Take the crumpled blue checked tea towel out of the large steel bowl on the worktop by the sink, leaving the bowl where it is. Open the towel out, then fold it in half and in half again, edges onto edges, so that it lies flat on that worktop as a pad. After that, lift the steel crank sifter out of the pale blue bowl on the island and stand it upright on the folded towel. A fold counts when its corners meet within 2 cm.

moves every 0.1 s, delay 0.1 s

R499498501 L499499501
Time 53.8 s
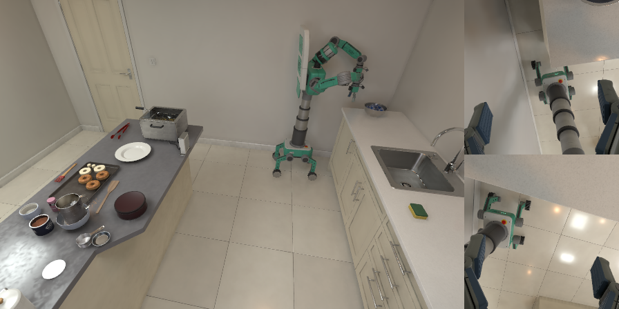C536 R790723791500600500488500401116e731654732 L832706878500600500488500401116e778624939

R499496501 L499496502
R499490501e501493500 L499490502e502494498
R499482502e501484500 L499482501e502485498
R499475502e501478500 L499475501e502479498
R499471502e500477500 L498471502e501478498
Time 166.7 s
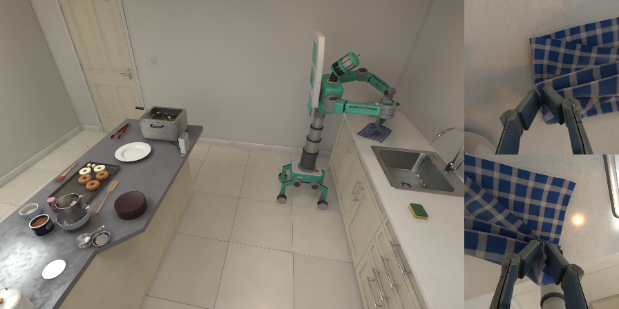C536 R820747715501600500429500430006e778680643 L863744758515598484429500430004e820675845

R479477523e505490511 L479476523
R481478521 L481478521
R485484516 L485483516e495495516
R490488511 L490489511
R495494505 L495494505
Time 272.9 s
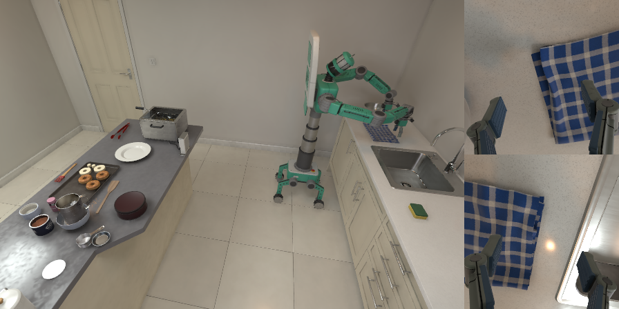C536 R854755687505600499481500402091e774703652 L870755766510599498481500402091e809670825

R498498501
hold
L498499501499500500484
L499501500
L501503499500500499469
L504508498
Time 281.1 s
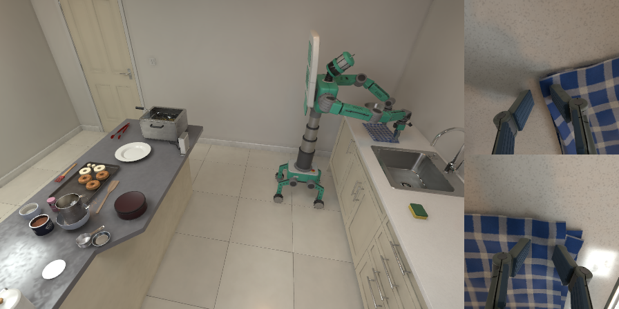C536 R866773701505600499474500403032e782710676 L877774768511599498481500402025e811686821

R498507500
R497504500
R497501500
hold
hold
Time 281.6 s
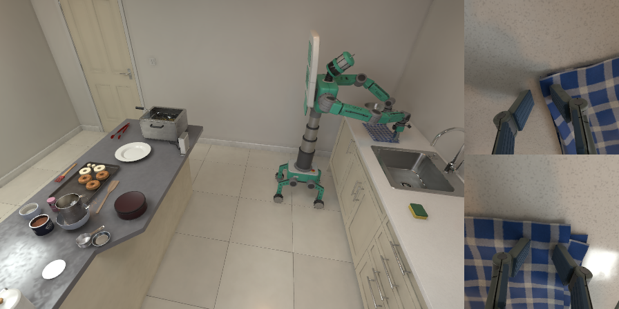C536 R866776701505600499474500403032e781711676 L877774768511599498481500402025e811686821

R498498500
hold
hold
L499498500
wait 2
L498498500
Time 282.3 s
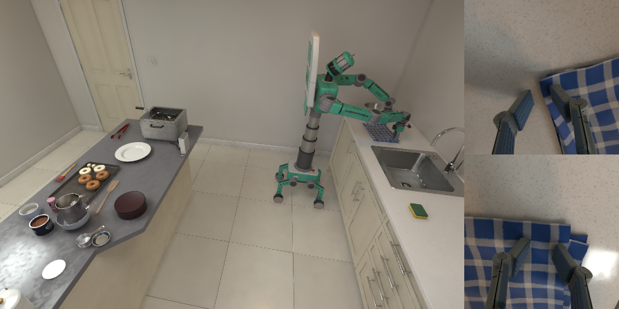C536 R866776701505600499474500403032e781711677 L877774768511599498480500402025e811686820

hold
R497498500500500500492
hold
hold
hold
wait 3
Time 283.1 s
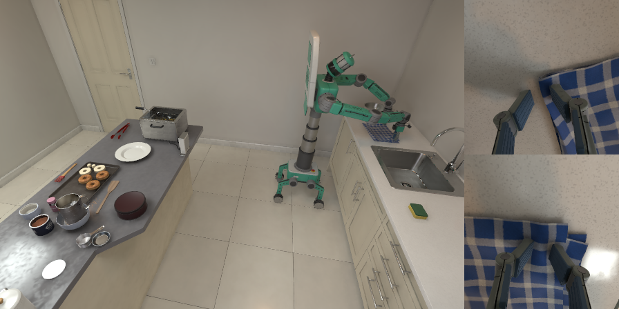C536 R866776701505600499474500403024e781711677 L877774768511599498480500402025e811686820

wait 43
R498499500500500500493
hold
hold
R497498500
hold
hold
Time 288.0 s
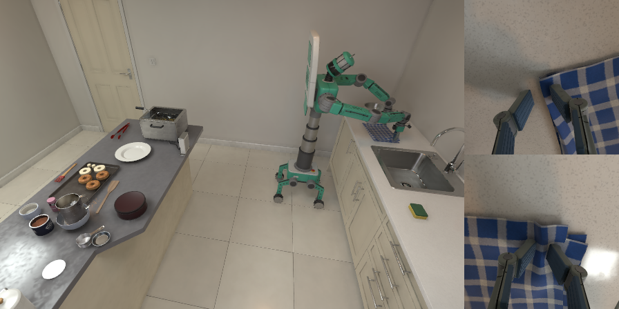C536 R866776701505600499474500403017e781711677 L877774768511599498480500402025e811686820

hold
R498498500500500500493
hold
hold
R497498500500500500504
hold
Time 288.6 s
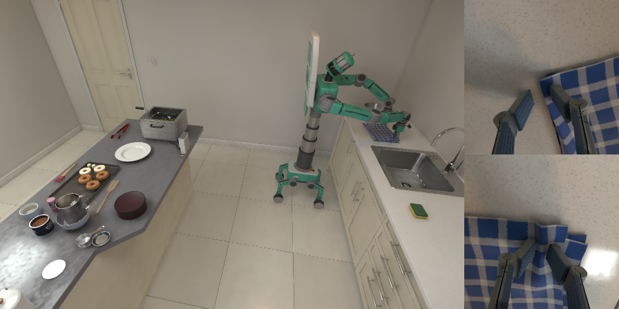C536 R866776701505600499474500403010e782711677 L877774768511599498480500402025e811686820

hold
R497499500500500500496
hold
hold
hold
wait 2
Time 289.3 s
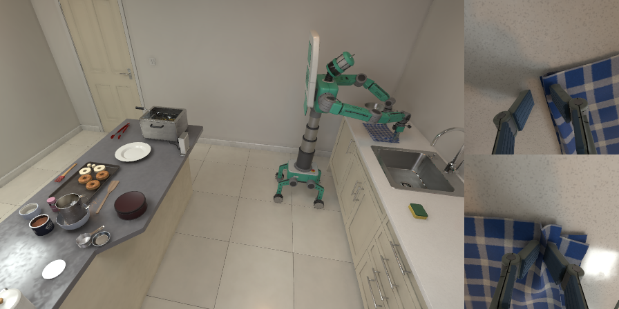C536 R866776701505600499474500403004e782711677 L877774768511599498480500402025e811686820

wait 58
R497498499
R496498499
hold
hold
hold
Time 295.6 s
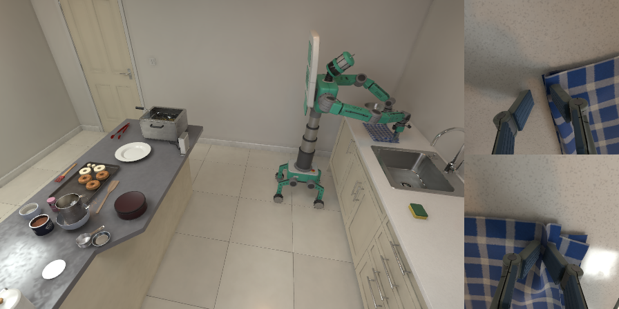C536 R866776700505600499474500403004e781711676 L877774768511599498480500402025e811686820

R498497500
R497496500
R496495500
R495495500
R494495500
R494497500
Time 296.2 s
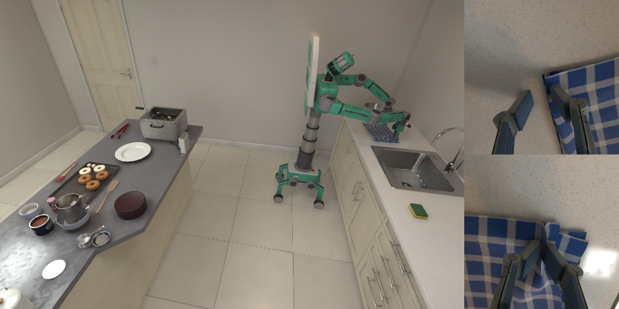C536 R865775700505600499474500403004e781711674 L877774768511599498480500402025e811686820

R494498500
R494500500
R496501500
R497502500
R498501500
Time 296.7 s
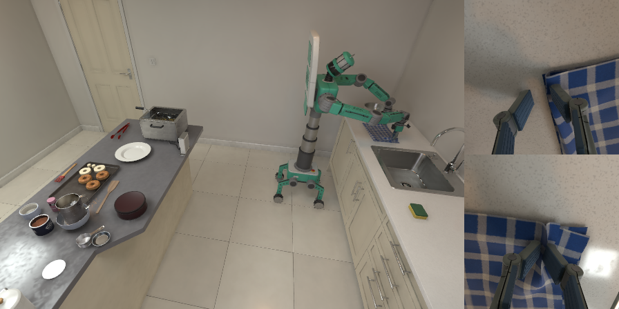C536 R863776700505600499474500403004e780711672 L877774768511599498480500402025e811686820

R498500500499500500504
R498499499
R497498499500500499509
R497498498
R497498497500500500507
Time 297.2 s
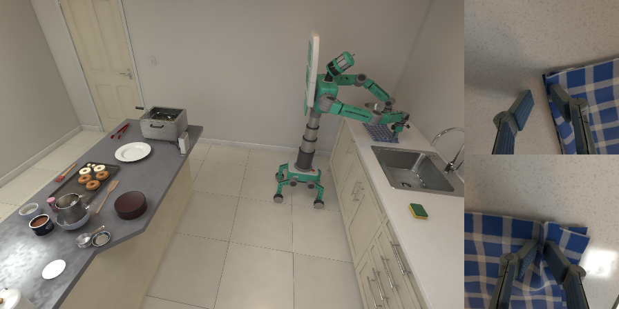C536 R863776700505600499474500403013e780712671 L877774768511599498481500402025e811686820

R498498497
R498498497500500500507
R497499497
R497499497500500500507
R497499497
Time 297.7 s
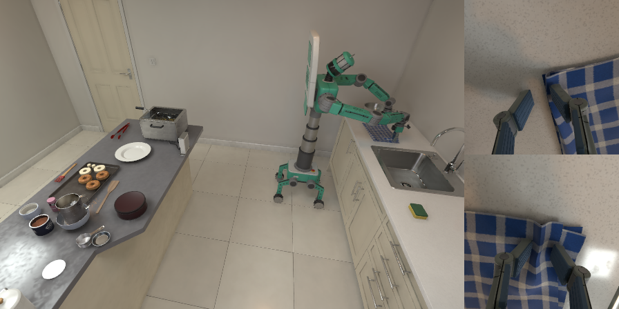C536 R863776698505600499474500403033e780711670 L877774768511599498481500402025e811686820

R497498497500500500503
R497498497
R497499497
R498499497
R498499498
